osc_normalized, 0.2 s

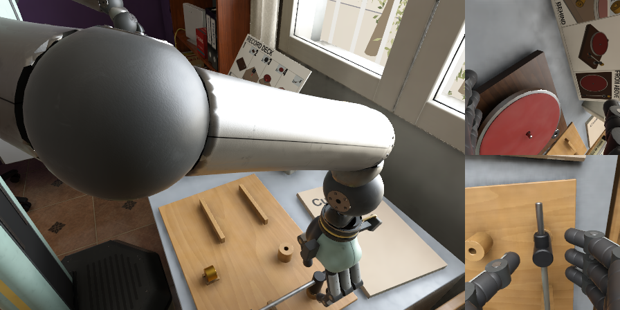R 527 -513 81, 0 0 -100, 1 -100 0, 47, tips 0 -33 145, 23 31 147, 0 31 147, -23 32 147. L 499 277 163, 51 -35 -79, 65 -44 62, 126, tips 0 75 145, 23 -74 147, 0 -74 147, -23 -74 147. Base. Camera 260 -687 592, 34 70 -63, 90 -44 0

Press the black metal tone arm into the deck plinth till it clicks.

[-0.003, 0.001, -0.024, 0.000, 0.000, 0.000, 0.27, 0.000, 0.000, 0.000, 0.000, 0.000, 0.000, 0.000, 0.000, 0.000, 0.000, 0.000, 0.000, 0.000, 0.000, 0.000, 0.000, 0.000, 0.000, -1.00, 0.000, 0.000, 0.000, 0.000, 0.000, 0.000, 0.000, 0.000, 0.000, 0.000, 0.000, 0.000, 0.000, 0.000, 0.000]
